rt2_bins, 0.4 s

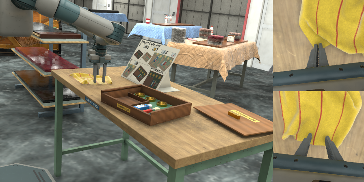R 569 9 18, 1 0 -100, 99 -15 1, 47. L 639 187 18, 0 0 -100, -99 -11 0, 3. Base. Camera -317 -1676 526, 55 79 -28, 83 -55 9

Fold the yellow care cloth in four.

0 128 128 125 128 128 128 162 128 128 125 128 128 128 242 128 128 128
